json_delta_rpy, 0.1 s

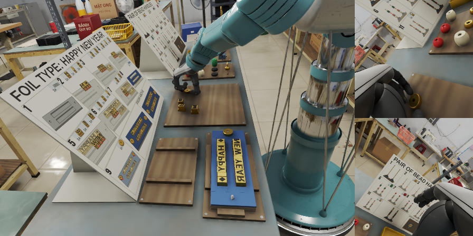R 464 -89 320, 0 0 -100, 100 0 0, 96, tips 15 -12 123, 21 106 124, 4 106 125. L 455 172 -4, 0 0 -100, -97 25 0, 20, tips 17 -22 106, 17 -71 107, 6 -43 74. Base. Camera 170 821 379, 38 -73 -56, -92 -38 -13

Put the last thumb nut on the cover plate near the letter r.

{"left": {"grip": 0.15, "thumb": {"thumb_x": 1.0, "thumb_y": -4.0, "thumb_z": 0.0}, "index": {"index_x": 1.0, "index_y": 4.0, "index_z": 0.0}}}
